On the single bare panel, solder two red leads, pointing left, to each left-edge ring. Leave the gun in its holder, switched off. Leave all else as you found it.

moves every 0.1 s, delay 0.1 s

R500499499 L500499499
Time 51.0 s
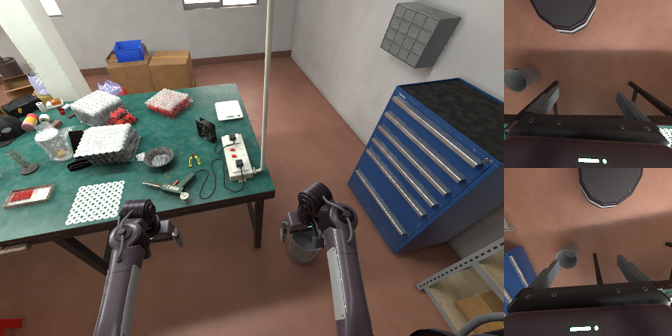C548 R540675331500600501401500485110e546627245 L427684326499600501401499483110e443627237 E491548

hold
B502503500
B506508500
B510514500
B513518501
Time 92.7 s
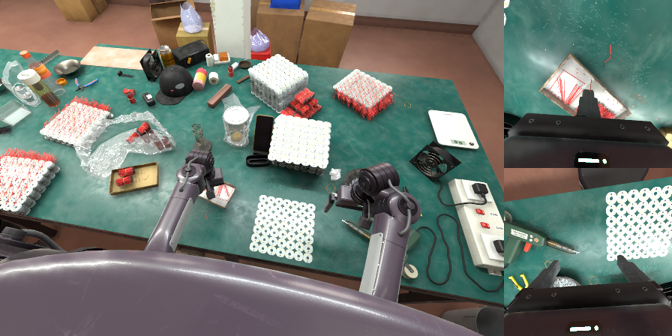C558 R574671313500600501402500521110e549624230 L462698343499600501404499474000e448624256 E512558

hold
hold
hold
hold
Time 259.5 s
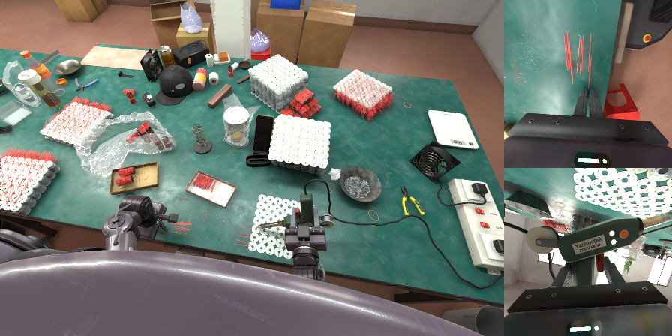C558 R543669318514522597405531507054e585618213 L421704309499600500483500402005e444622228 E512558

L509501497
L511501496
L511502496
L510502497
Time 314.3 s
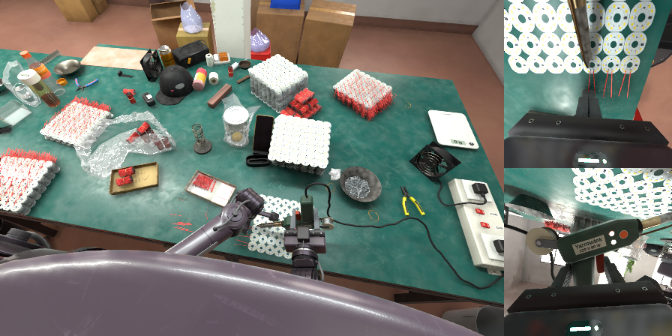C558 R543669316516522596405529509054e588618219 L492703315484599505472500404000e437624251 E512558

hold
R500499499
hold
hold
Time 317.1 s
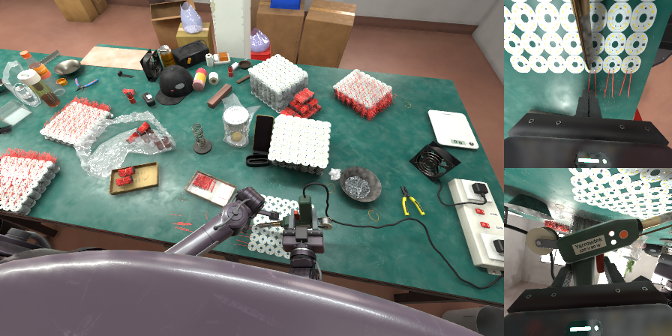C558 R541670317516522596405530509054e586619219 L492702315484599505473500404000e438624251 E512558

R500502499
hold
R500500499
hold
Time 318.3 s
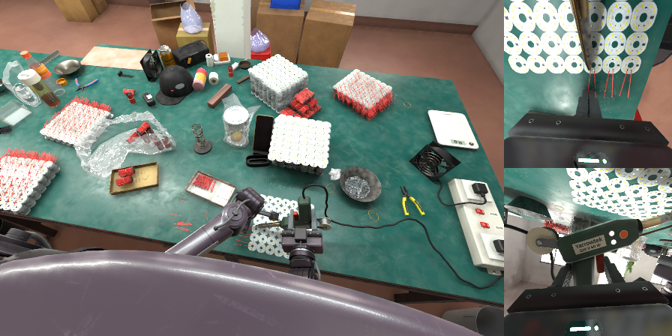C558 R541671317516522596405529509054e585619219 L492703316484599504473500404000e438624251 E512558

hold
R500496499
R502493498
R505492497
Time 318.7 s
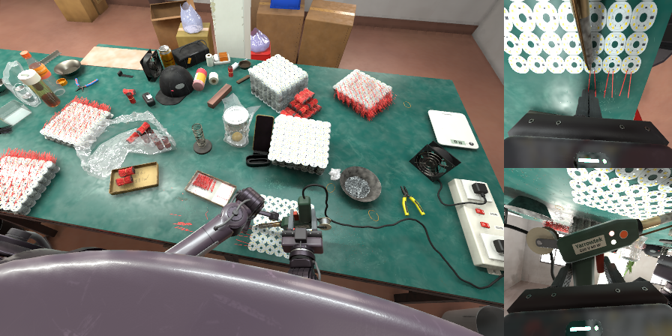C558 R541671317516522596405530509054e585619219 L492703316484599504473500404000e438624251 E512558

R507492497
R505495498
R502497499
hold
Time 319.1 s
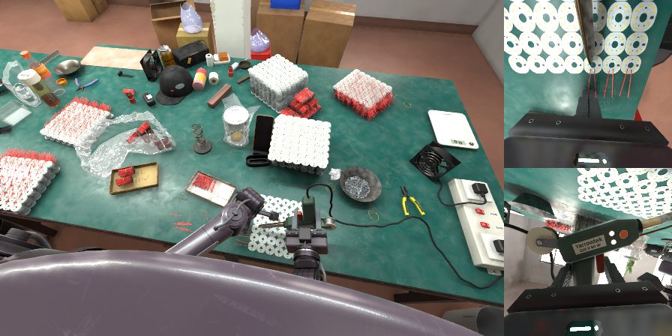C558 R543668316516522596405530509054e588617218 L492703316484599504473500404000e438624251 E512558

hold
hold
L499498499
L499497500
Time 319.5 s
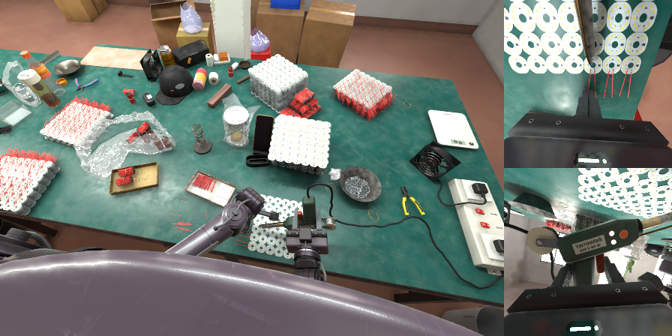C558 R544668316516522596405530509054e588617218 L492703315484599504473500404000e438624251 E512558

L498496501
L496497501
R499499499
hold
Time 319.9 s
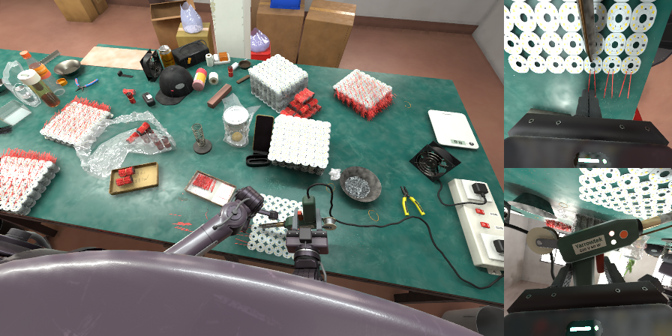C558 R544668316516522596405530509054e588617218 L491702316484599504473500404000e437624251 E512558

hold
hold
L501502499
L503504498500500500514
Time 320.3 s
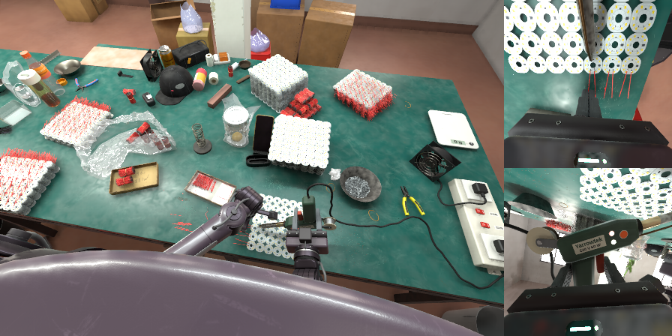C558 R543668316516522596405530509054e588617218 L491702316484599504473500404000e437624251 E512558

L503502498500500500507
hold
hold
hold
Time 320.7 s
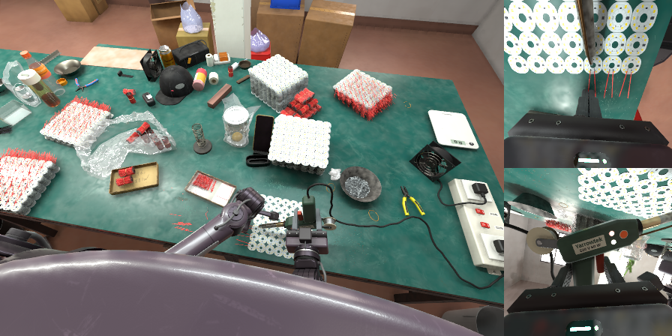C558 R544668316516522596405530509054e588617218 L492703316483599504473500404001e438624252 E512558

hold
L499500499
hold
R499499500 L499499499
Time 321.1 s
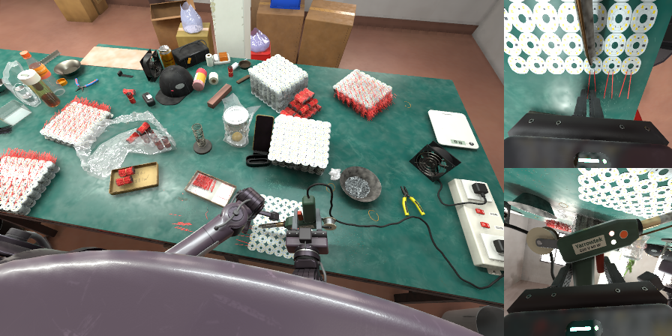C558 R543668316516522596405530509054e588617218 L492703316484599504473500404005e438624251 E512558

R499500503 L500495499
R499500506 L497491500
R498500508 L482490503
R498500509500499500500 L466492506
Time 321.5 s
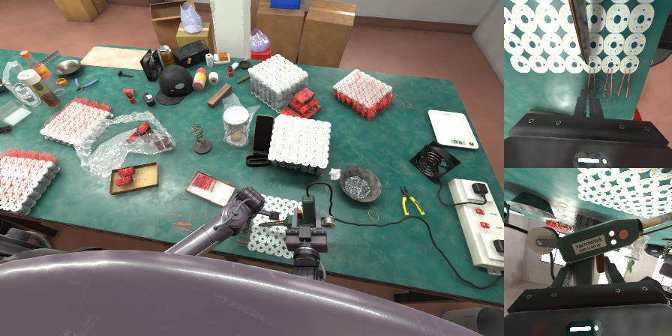C558 R543668317516521596405530509054e588618219 L491701316484599504473500404005e437624251 E512558

R498500509 L457496505500499498500
R499500508 L454500503500498497500e489497477
R499499504 L454501504499498497500e495497479
L454500506499498497500
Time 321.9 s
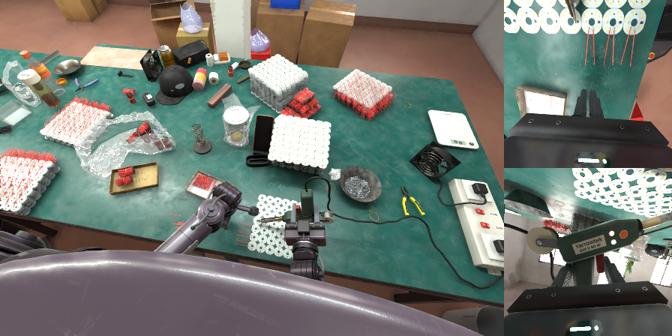C558 R543669322516522596405530509054e587618221 L474699318486599504474500403005e432623242 E512558

L455501505499497497500
R500499499 L455501504500497497500
L455500504500498497500
L454500505499498497500
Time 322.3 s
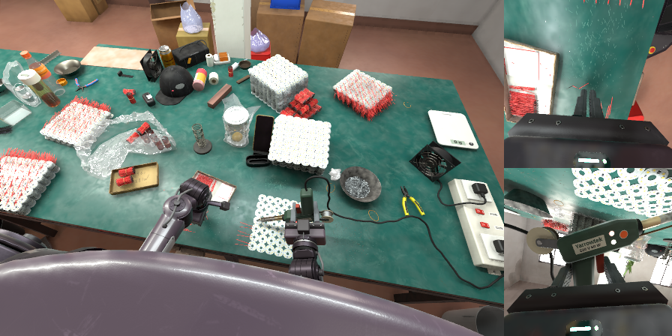C558 R543669322516522596405530508054e587618221 L454700320491600502478500403005e435622235 E512558

L454500505499497497500
L454499505499497497500
L453499505499497497500
L455500505500498498500
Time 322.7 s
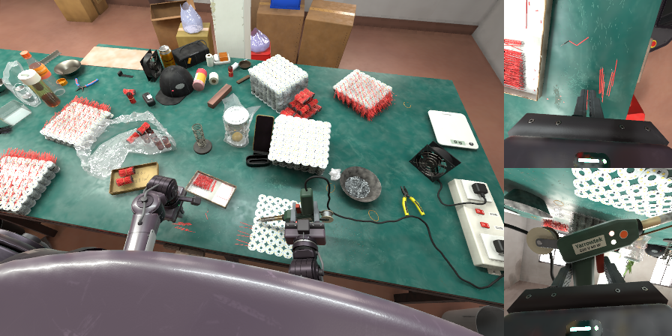C558 R543669322516522596405530508054e587618221 L433700323496600500481500402005e442623236 E512558

L469502504500499499500
L483504503
L493505501
L498505500e492500503
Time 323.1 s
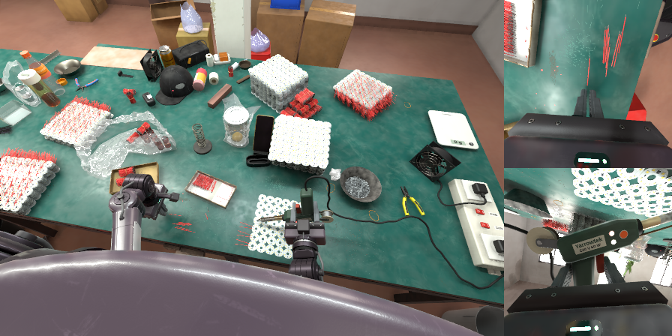C558 R543669322516522596405530508054e587618221 L419701325499600500483500401005e443624242 E512558

L500503501
L500502500
hold
hold
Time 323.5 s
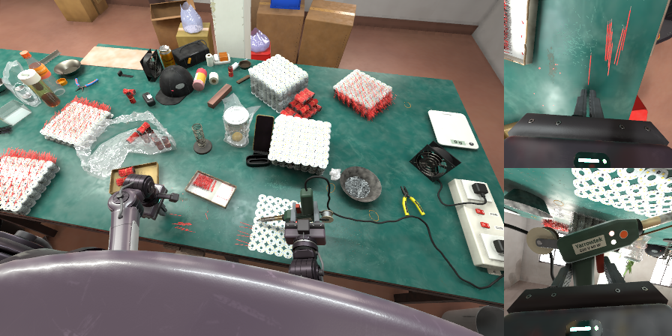C558 R543669322516522596405530508054e587618221 L419703325499600500483500401005e440624242 E512558

hold
L502501499
L504502500
L504502500
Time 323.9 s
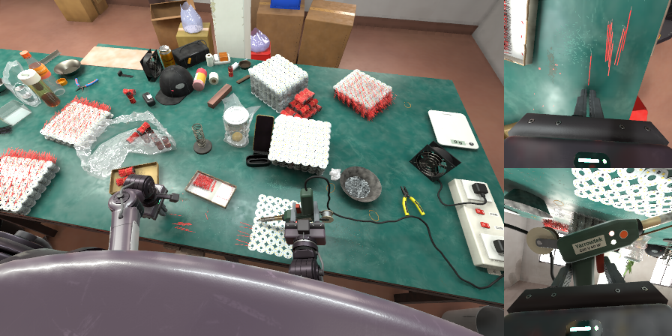C558 R543669322516522596405530508054e587618221 L419704326499600500483500401005e440624242 E512558

L504501499
L505501499
L507500498
L509500497
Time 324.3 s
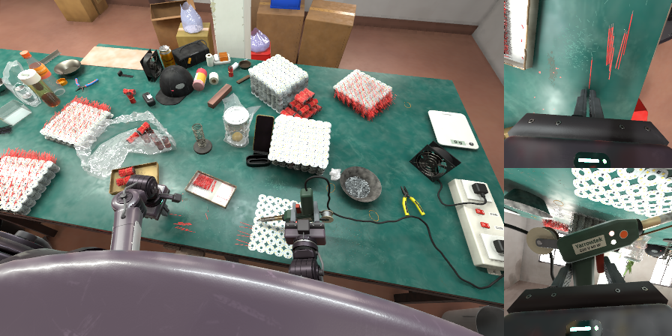C558 R543669322516522596405530508054e587618221 L420704326498600500484500401005e440624242 E512558

L510500497
L510500497
L509500497
L506500498
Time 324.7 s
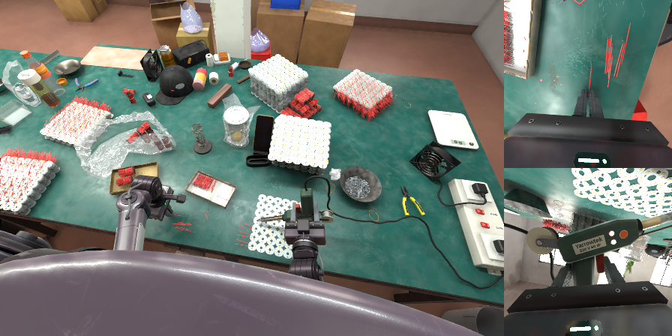C558 R543669322516522596405530508054e587618221 L424704325498600500483500401005e441624241 E512558

hold
hold
hold
L500501499
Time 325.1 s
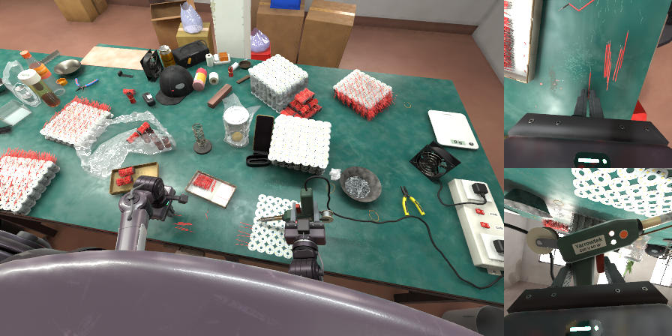C558 R543669322516522596405530508054e587618221 L425704325498600500483500401005e441624240 E512558

L499501500500499500495
hold
hold
hold
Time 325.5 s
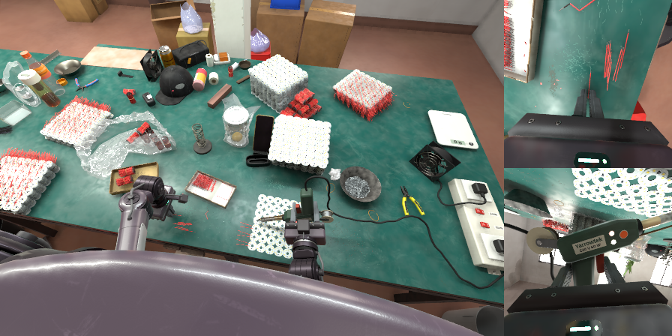C558 R543669322516522596405530508054e587618222 L425704325498600500484499401005e441624241 E512558

hold
hold
L499500500
L498496500
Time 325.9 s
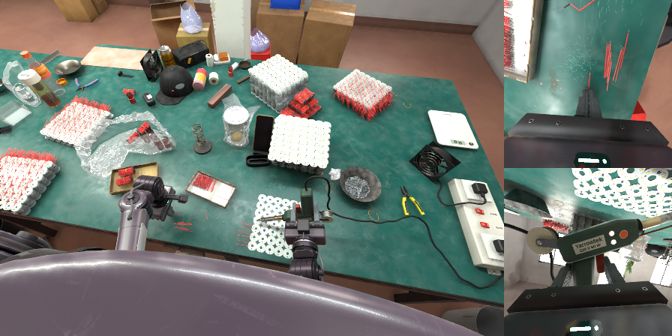C558 R543669322516522596405530508054e587618222 L425704325499600499484499401000e441624241 E512558

L501491500
L515488498
L531488496
L542491496501500502500
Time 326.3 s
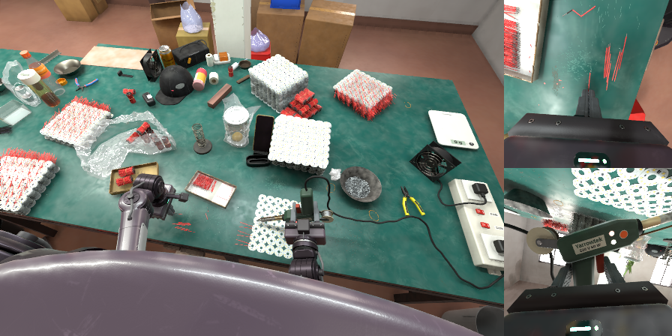C558 R543669322516522596405530509054e587618221 L428701325499600500484499401000e443624239 E512558

L547495497501499503500
L548497497500499504500
L548497498500499504500
L549498497501498503500
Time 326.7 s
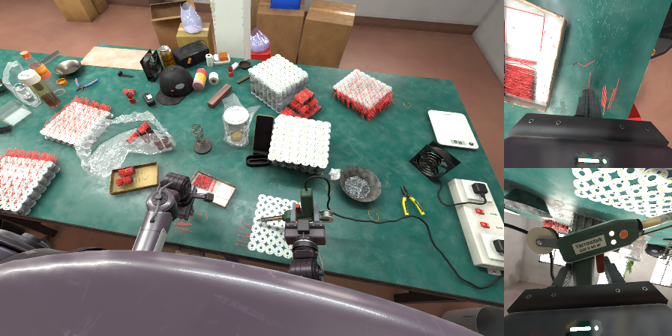C558 R543669322516522596405530508054e587618221 L448699324494600500485499401000e439623236 E512558

L549497495501498503500
L548497495501499504500
L547496497501499504500
L548497498500499504500
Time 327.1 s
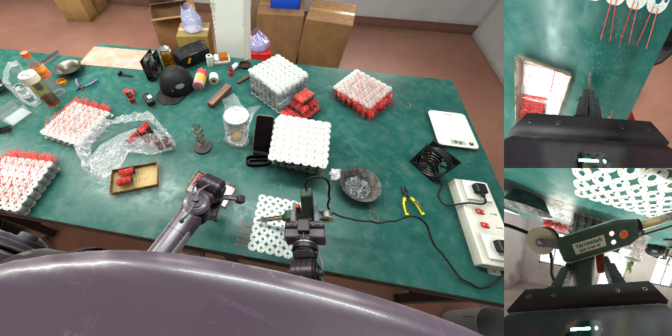C558 R543669322516522596405530509054e587618221 L470698322488599501488500401000e435624242 E512558

L548499499500499503500
L536502498
L521504495
L509506494
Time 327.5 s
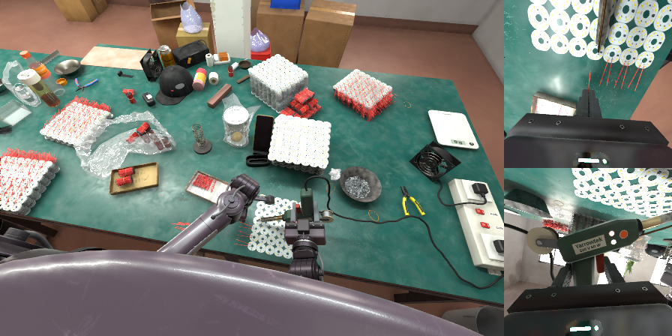C558 R543669322516522596405530509054e587618221 L489698322483599501489500401000e440624253 E512558

L503507495
L501505497
L500504497
hold
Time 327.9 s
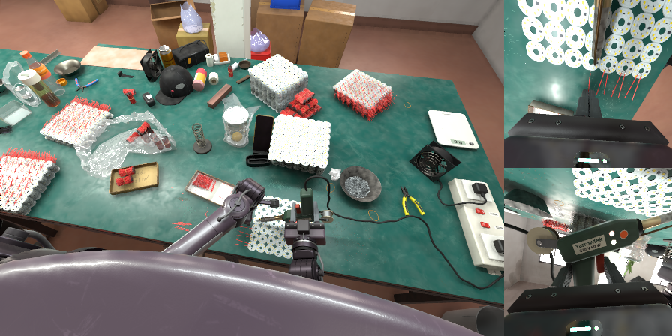C558 R543669322516522596405530508054e587618221 L492701320484599501489500401000e442624254 E512558

hold
hold
hold
hold
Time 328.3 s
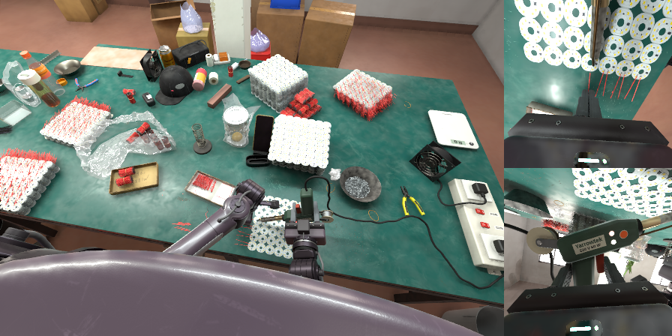C558 R543669322516522596405530508054e587618221 L492701320484599501489500401000e442624253 E512558

L499499499
hold
hold
hold
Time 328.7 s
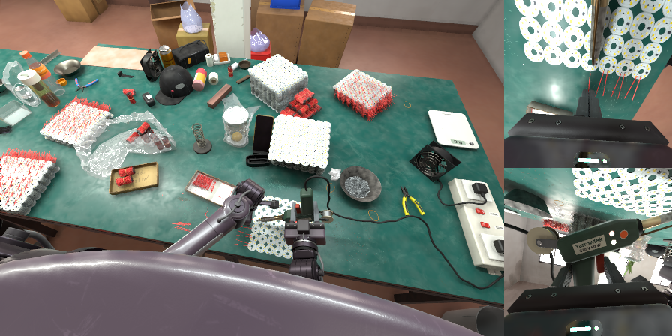C558 R543669322516522596405530508054e587618221 L492701320484599501489500401000e441624253 E512558

R498499501 L501501499
R497500502 L502503499
R497501501 L502503499
R498502500 L501503499
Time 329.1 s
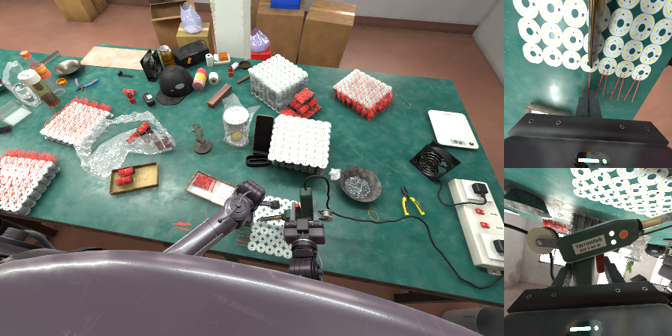C558 R542670323516522596405530509054e586619222 L493702320484599501489500401000e442624253 E512558

R499502499
R500502499
hold
hold
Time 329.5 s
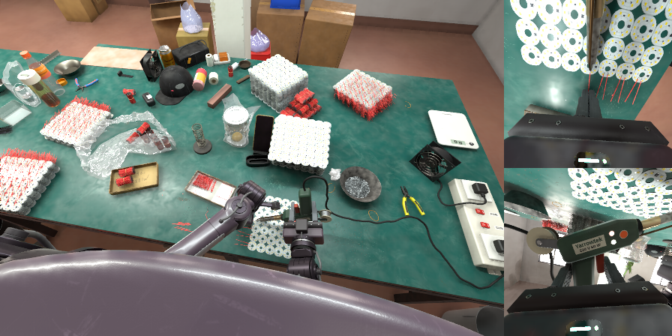C558 R542671323516522596405530509054e585619222 L493703320484599501489500401000e442624254 E512558

hold
hold
hold
hold
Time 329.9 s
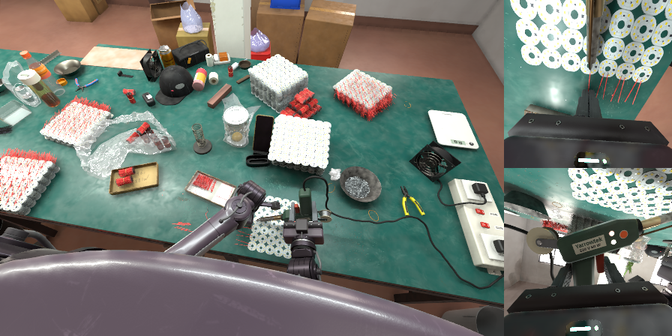C558 R542671323516522596405530509054e585619222 L493703320484599501489500401000e442624254 E512558

hold
hold
hold
R501496500
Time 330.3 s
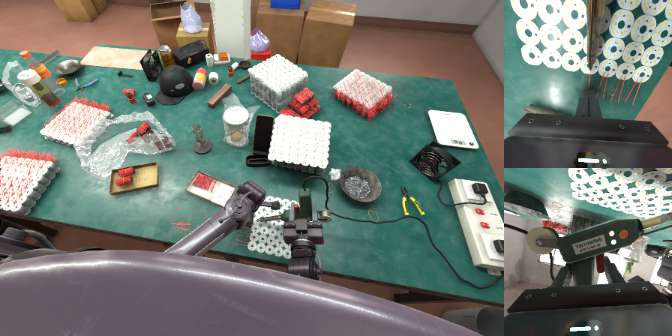C558 R542671323516522596405530508054e585619222 L493703320484599501489500401000e442624254 E512558

R501494500
R501494499
hold
R499499499
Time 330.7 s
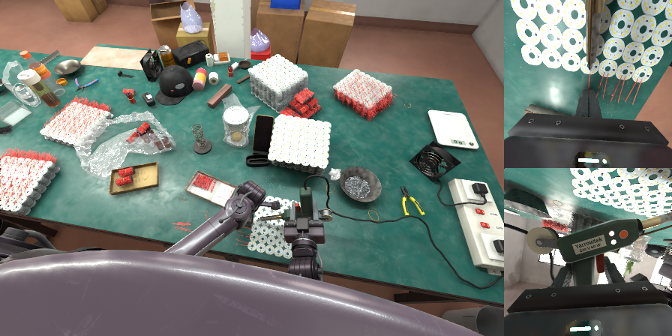C558 R543669323515522596405530508054e586618222 L493703320484599501489500401000e442624254 E512558

R497500500
R497500500
R498501499
R499502499
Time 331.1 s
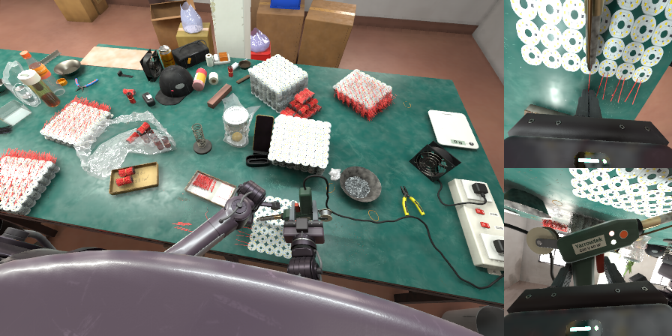C558 R542670323516522596405530509054e586619222 L493703320484599501489500401000e442624254 E512558

R499502499
R500501499
hold
hold
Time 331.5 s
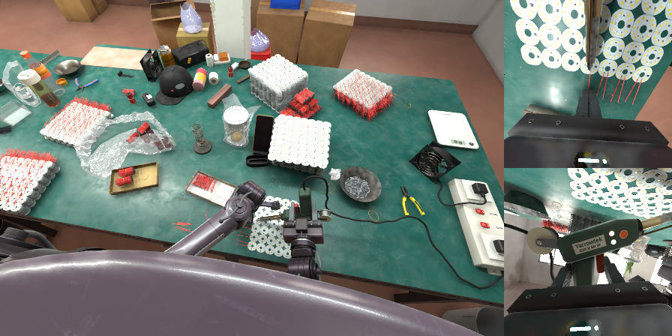C558 R542671323516522596405530509054e585619222 L493703320484599501489500401000e442624254 E512558

hold
hold
hold
hold
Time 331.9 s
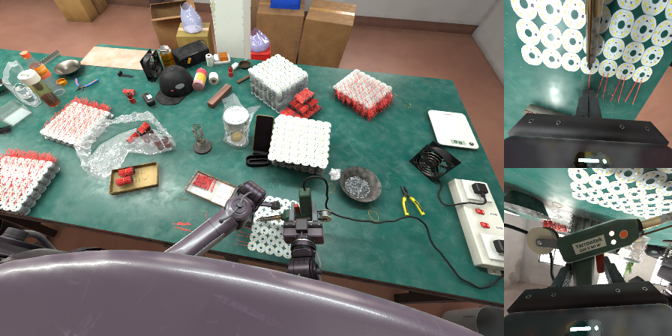C558 R542671323516522596405530508054e585619222 L493703320484599501489500401000e442624254 E512558

hold
hold
R500496499
R500493499
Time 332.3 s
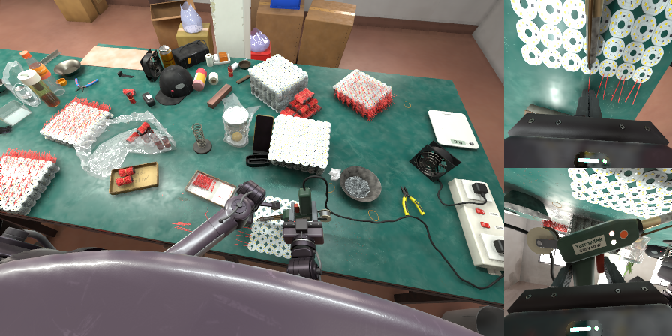C558 R542671323516522596405530508054e585619222 L493703320484599501489500401000e442624254 E512558

R501494499
hold
R499498500
R497499500
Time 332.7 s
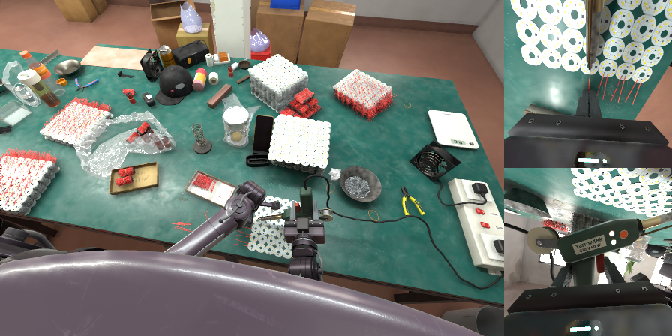C558 R543669323516522596405530508054e586618221 L493703320484599501489500401000e442624254 E512558

R497501500
R498502499
R498502499
R498502499
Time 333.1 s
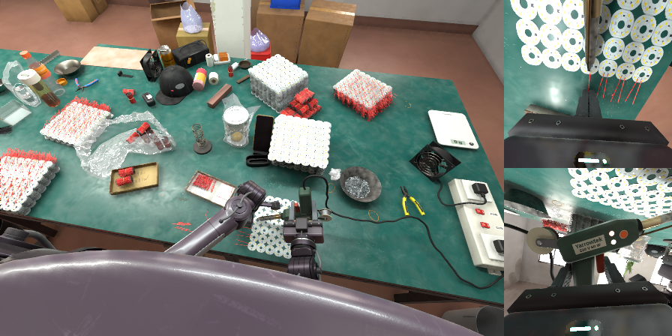C558 R542670323516522596405530509054e585619222 L493703320484599501489500401000e442624253 E512558

hold
R499500499500500500500
hold
hold
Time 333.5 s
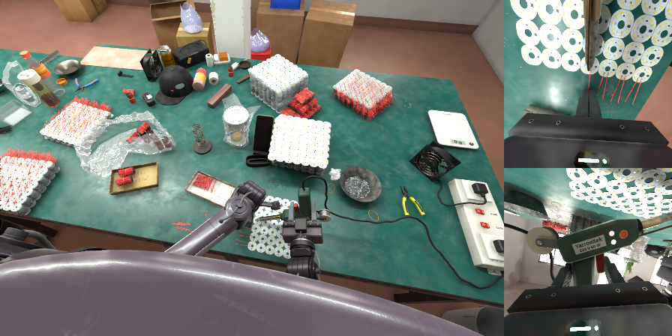C558 R542671323516522596405530509054e584619222 L493703320484599501489500401000e442624254 E512558

R500498499
hold
hold
R499499499
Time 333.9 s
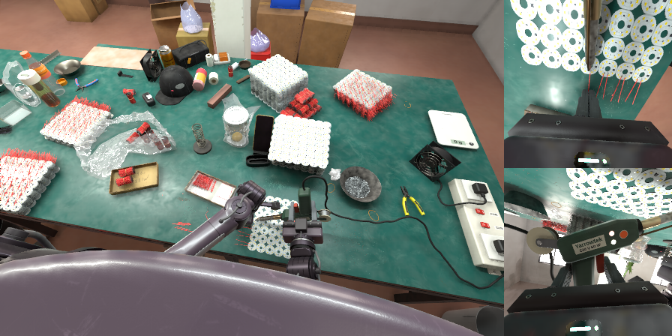C558 R542671323516522596405530509054e585619222 L493703320484599501489500401000e442624254 E512558

hold
hold
hold
hold
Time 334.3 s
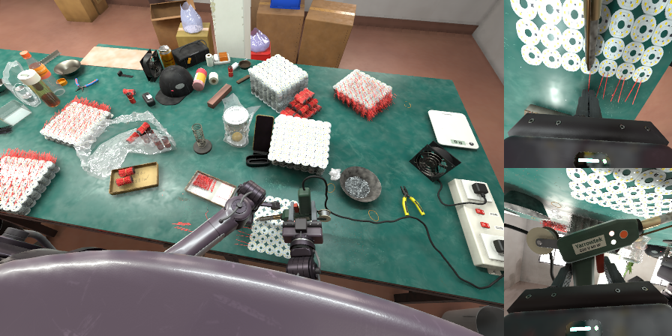C558 R542671323516522596405530509054e584619222 L493703320484599501489500401000e442624254 E512558

hold
hold
hold
R501496499
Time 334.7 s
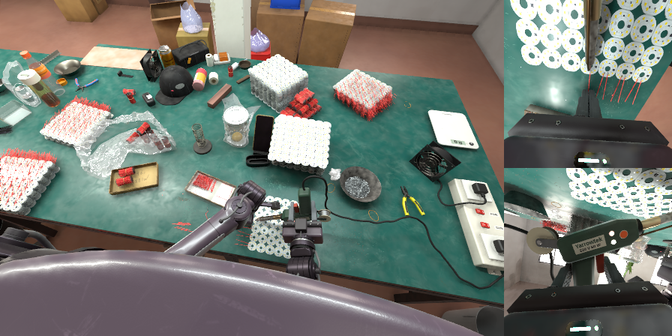C558 R542671323516522596405530509054e584619222 L493703320484599501489500401000e442624254 E512558

R503493499
R506492498e509496503
R507493498
R504496499
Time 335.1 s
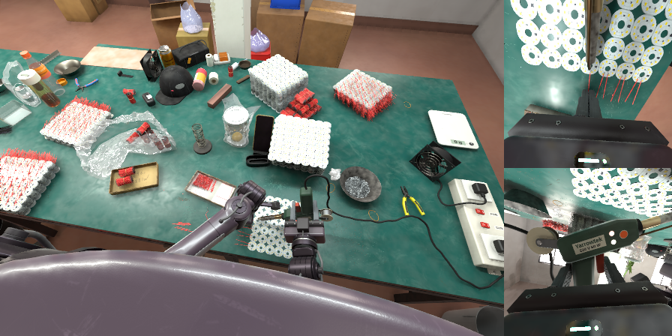C558 R543669323516522596405530509054e587618222 L493703320484599501489500401000e442624254 E512558

hold
hold
hold
hold
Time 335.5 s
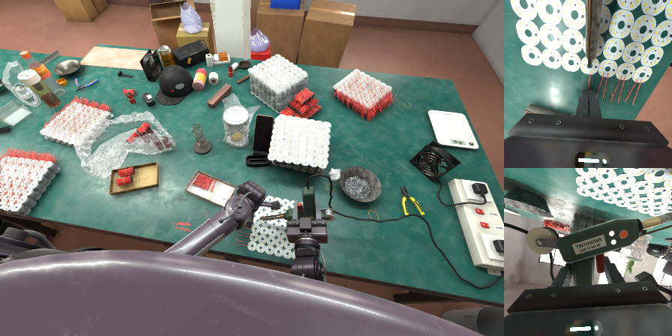C558 R544669323516522596405530509054e588618222 L493703320484599501489500401000e442624254 E512558

L499497499
L499495500
L497496500
L496498500
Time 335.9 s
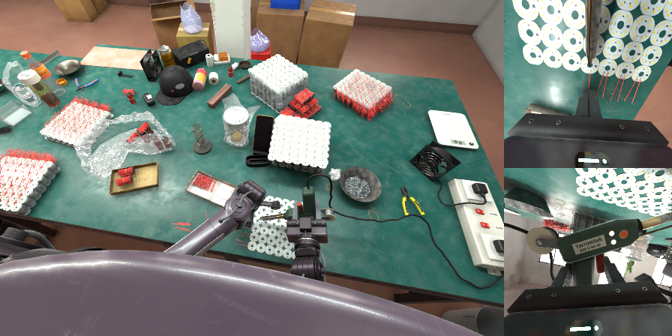C558 R544669323516522596405530509054e588618222 L493702320484599501489500401000e442624253 E512558

hold
hold
hold
R499500499 L500498502
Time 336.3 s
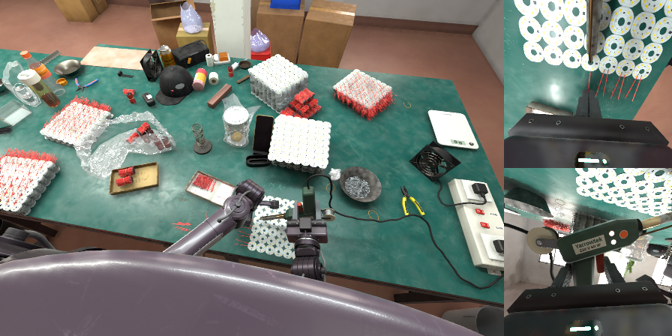C558 R544669323516522596405530509054e588618222 L492702320484599501489500401000e442624253 E512558

R497501499 L501497505
R496501499 L501499502
R497501499 L501501498
hold
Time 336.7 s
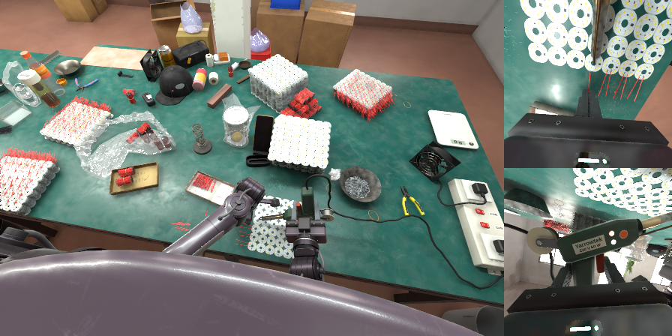C558 R543669323516522596405530509054e587618222 L492701321484599501489500401000e442624254 E512558

hold
hold
R497500498 L500501497
R494500498 L501503494
